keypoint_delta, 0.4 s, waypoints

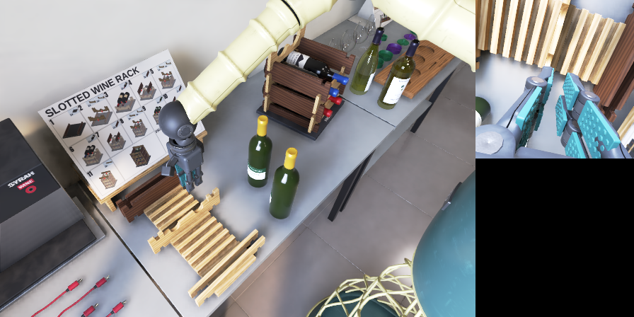R -131 714 507, 1 100 0, -71 1 71, 16. Base. Camera 1708, 0 77 63, 100 0 0

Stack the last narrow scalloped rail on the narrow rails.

R477573457498500500499499500 B500500500
